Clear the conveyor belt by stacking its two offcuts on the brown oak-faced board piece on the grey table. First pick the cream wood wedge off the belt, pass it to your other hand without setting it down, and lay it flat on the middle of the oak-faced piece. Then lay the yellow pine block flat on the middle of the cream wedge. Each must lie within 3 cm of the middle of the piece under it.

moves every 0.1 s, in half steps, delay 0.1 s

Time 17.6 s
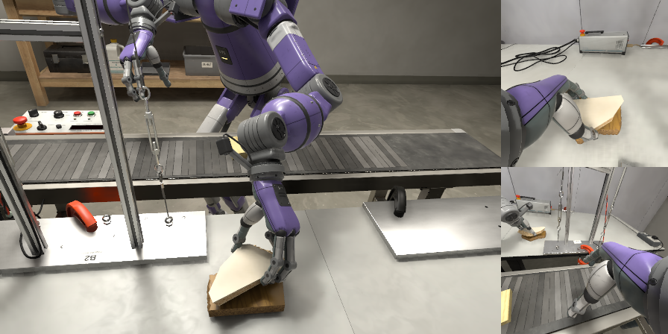C534 R444579444533592481459496409096t515490624i524603625m507603626r490540566e372541514 L506612341465588467434502575065t516494625i523414625m506413625r490457555e545579440

L500502500
L500506500
L503508500
L503510500
L500510500
L499510502
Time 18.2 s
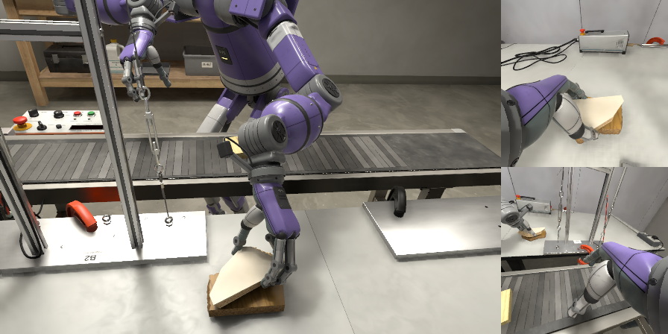C534 R444579444533592481459496409096t515490624i524603625m507603626r490540566e372541514 L506613341465588467434502575065t516494625i523414625m506413625r490457555e545579440

L500510500t502456490
L500512500
L500500500t500477498i499512499m500512498
Lt500499500i500499500m500500501
Lt500501500m500499500
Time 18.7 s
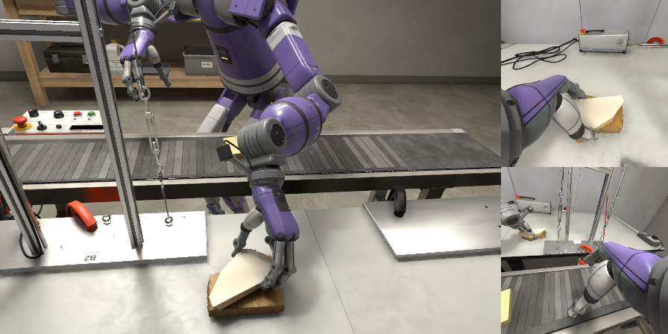C534 R444579444533592481459495409096t515490624i524603625m507603626r490540566e372541514 L506615341466588467434503575066t516494625i524415625m506413625r490457555e545580441

Lt501501500i500498500m500498500
Li500498500m500498500
Lt500501500i500497500m500497500
Lt500507500i500492500m500491500r500502504
Lt499512499i500487500m500484500r500503506
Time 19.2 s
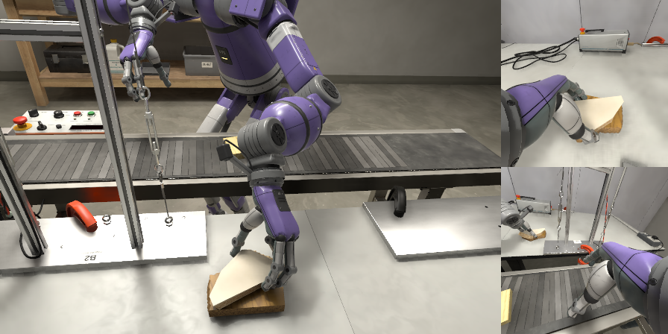C534 R444579444533592481459496409096t515490624i524603625m507603626r490540566e372541514 L506615341465588467434502575072t516498624i524411625m506411625r490457555e545580441

Lt499511499i500490500m499481499r500503507
Li500494500r500501506
Lt500501500i500498500m500499500r500500504
Lm501506501r500499503
hold
